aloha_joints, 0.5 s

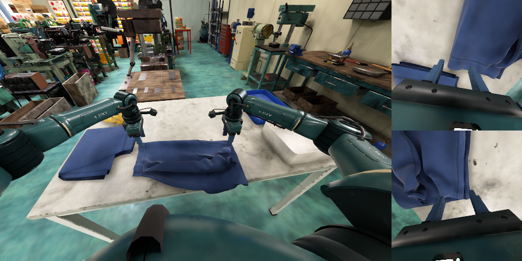R joints 63 49 -66 92 -107 93 -44, 493 -279 69, 0 1 -100, 99 -13 0, 57. L joints 82 16 -92 56 -94 82 -53, 592 114 65, 1 0 -100, -100 6 -1, 58. Torso joints 378. Base. Head -15 42. Camera 110 -22 512, 72 -19 -67, -26 -97 0
[1.437, 0.273, -1.598, 0.974, -1.643, 1.438, -0.924, 0.53, 1.100, 0.864, -1.144, 1.614, -1.863, 1.629, -0.761, 0.52, 0.378, 0.000, 0.000, 0.000, -0.262, 0.734]

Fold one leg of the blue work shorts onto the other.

[1.434, 0.258, -1.602, 0.949, -1.642, 1.442, -0.976, 0.50, 1.100, 0.859, -1.153, 1.609, -1.870, 1.628, -0.794, 0.52, 0.378, 0.000, 0.000, 0.000, -0.261, 0.734]
